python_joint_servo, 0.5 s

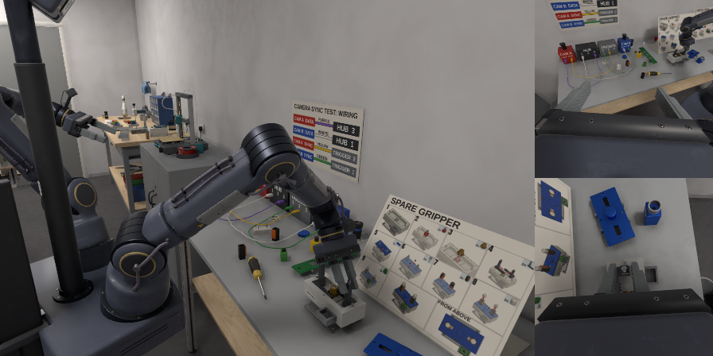R joints 39 38 27 92 -75 74 -49, 436 -492 978, -18 -52 -84, -95 32 0, 24. L joints 25 -31 -29 113 38 86 77, 251 340 1284, 69 -58 -43, -66 -75 -5, 110. Torso joints 590. Base. Camera -253 -835 1497, 71 63 -30, 67 -75 0
right.servo_j([0.687, 0.670, 0.474, 1.613, -1.316, 1.298, -0.849])
right.gripper.move(0.024)
left.servo_j([0.439, -0.543, -0.502, 1.966, 0.656, 1.502, 1.337])
left.gripper.move(0.110)
torso.move(0.590)
base.move(0.000, 0.000, 0.000)

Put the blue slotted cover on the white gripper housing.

right.servo_j([0.715, 0.587, 0.484, 1.625, -1.307, 1.280, -0.964])
